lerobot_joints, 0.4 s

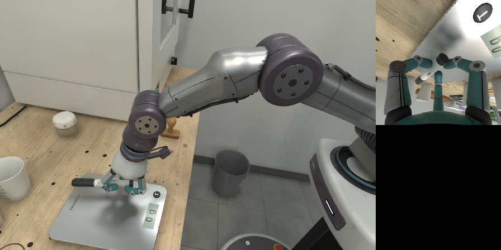R joints -9 62 64 38 -94, 597 82 45, 27 4 -96, -22 98 -2, 20, tips 0 -18 110, 14 8 109, -14 8 109. Torso joints 709. Camera 454 388 509, 3 -78 -63, -99 -13 12
{"j1.pos": -8.6, "j2.pos": 62.1, "j3.pos": 63.6, "j4.pos": 38.1, "j5.pos": -94.1, "grip.pos": 17, "thumb_x.pos": 0.0, "thumb_y.pos": -18.3, "thumb_z.pos": 110.3, "index_x.pos": 13.7, "index_y.pos": 7.9, "index_z.pos": 109.3, "middle_x.pos": -13.7, "middle_y.pos": 7.9, "middle_z.pos": 109.2, "t1.pos": 708.7}

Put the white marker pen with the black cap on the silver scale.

{"j1.pos": -12.5, "j2.pos": 63.8, "j3.pos": 66.6, "j4.pos": 33.7, "j5.pos": -93.7, "grip.pos": 4, "thumb_x.pos": 0.0, "thumb_y.pos": -14.3, "thumb_z.pos": 108.3, "index_x.pos": 13.0, "index_y.pos": 5.3, "index_z.pos": 108.7, "middle_x.pos": -13.1, "middle_y.pos": 5.4, "middle_z.pos": 108.7, "t1.pos": 708.8}
